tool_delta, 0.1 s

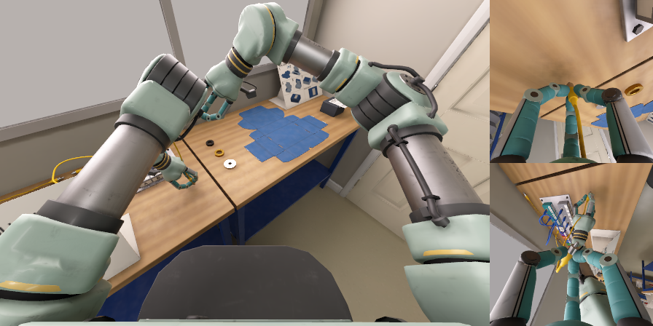R -118 234 421, -64 77 6, -9 0 -100, 7, tips 0 -15 146, 6 8 142, -6 8 142. L -220 534 412, 34 92 21, -50 -1 87, 7, tips 0 12 144, 9 -6 143, -9 -6 143. Base. Head 0 46. Camera 576, 0 72 69, 100 0 0

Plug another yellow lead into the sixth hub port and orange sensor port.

R518508554500500500499t500521488i484485486m517485485 L504502446500508505516t500475483i471518474m529517474 B500500500
